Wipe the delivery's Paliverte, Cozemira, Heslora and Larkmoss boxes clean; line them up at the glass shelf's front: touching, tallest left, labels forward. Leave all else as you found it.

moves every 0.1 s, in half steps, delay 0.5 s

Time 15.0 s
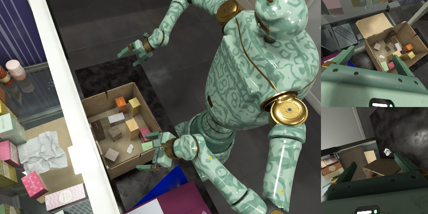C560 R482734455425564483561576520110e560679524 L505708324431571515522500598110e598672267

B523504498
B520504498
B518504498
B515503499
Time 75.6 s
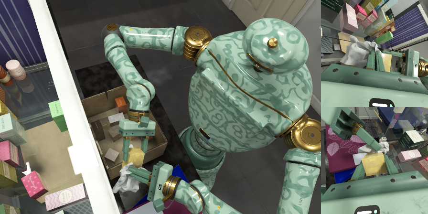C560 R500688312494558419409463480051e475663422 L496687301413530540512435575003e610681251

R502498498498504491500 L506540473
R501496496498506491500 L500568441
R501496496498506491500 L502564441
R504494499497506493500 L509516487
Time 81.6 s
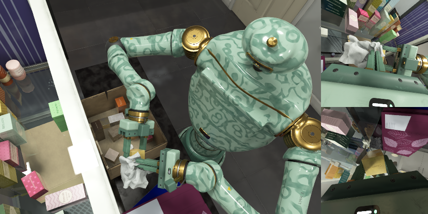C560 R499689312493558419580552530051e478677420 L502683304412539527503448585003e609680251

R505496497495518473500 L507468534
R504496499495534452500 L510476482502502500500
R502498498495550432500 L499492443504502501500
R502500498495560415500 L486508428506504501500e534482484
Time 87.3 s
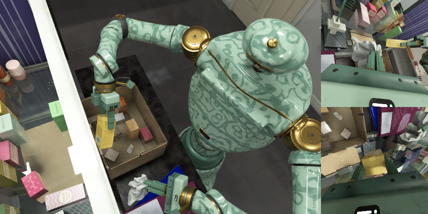C560 R473689345502584447552453429051e481666442 L509691292416541535506443582003e623678247

R400508541540506494500
R395514503538504495500
R404518481533504498500
R424518474524504503500
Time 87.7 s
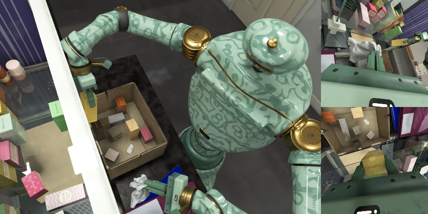C560 R455688368509595470547470417051e481660444 L509691292416541535506443582003e623678247

R451514482516502503500
R476508489
R491504496
L502500502
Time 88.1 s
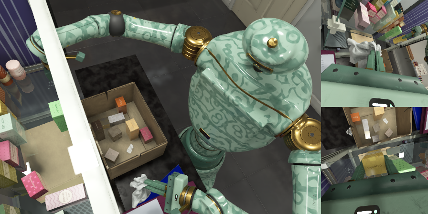C560 R435690378515599495542489410051e476656428 L509691292416541535506443582003e623678247

hold
R500498500
hold
hold
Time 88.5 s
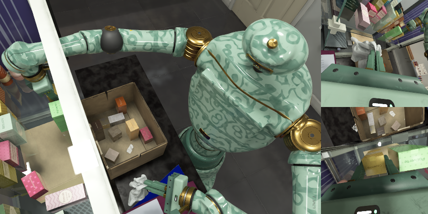C560 R423693374516599507540500409051e475654407 L509691292416541535506443582003e623678247

hold
hold
hold
hold
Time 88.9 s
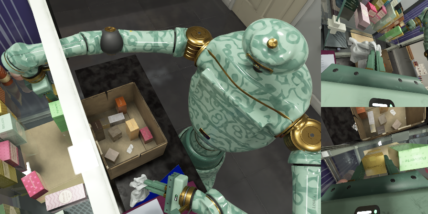C560 R423694374515599507541500409051e475654407 L509692292416541535506443582003e623678247

hold
hold
hold
hold
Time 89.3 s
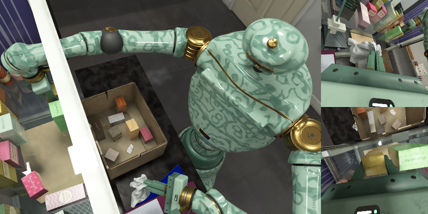C560 R422693374515599507541500409051e475654407 L509692292416541535506443582003e623678247

hold
hold
hold
hold
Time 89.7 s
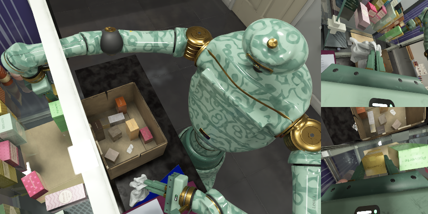C560 R422694374515599507541500409051e475654407 L509692292416541535506443582003e623678247

hold
hold
hold
hold
R504504499
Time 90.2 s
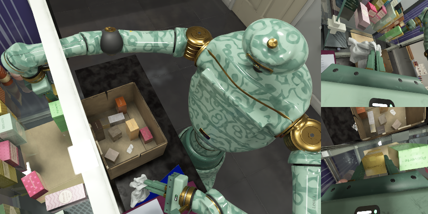C560 R422694374515599507541500409051e475654407 L509692292416541535506443582003e623678247

R509508498
R508510500500500498500
R504508501
R502506500
R502504498500498500516
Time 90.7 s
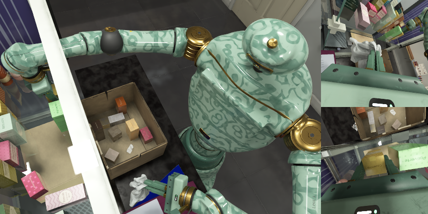C560 R422694374515599507541500409051e475654407 L509692292416541535506443582003e623678247

hold
R500502500500500500500
hold
hold
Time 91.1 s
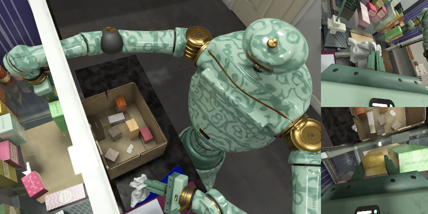C560 R424696374516598507540500409051e475655408 L509692292416541535506443582003e623678247

R502498500
hold
hold
R505496503
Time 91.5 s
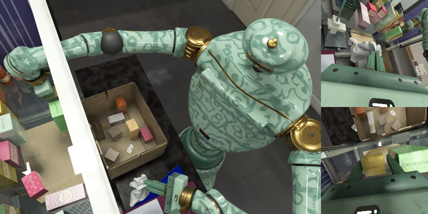C560 R424696373516599507541500409067e475656408 L509692292416541535506443582003e623678247

R513492507
R530484514
R546480524
R567484530500500502500
R583496531498498502500
R585524521495494505500
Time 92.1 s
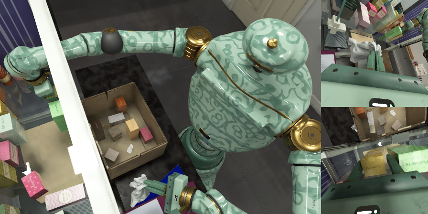C560 R424696373516599507541500409067e475656408 L509692292416541535506443582003e623678247

R580554508493492507500
R573576494490490508500
R567586489487488512500
R568590487489488514500
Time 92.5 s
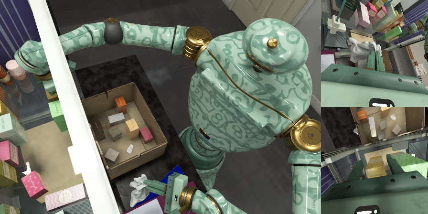C560 R433693377514599507541501409067e475655423 L509692292416541535506443582003e623678247

R567590489489488514500
R566590489489488514500
R560590488489488514503
R553588488491490514500
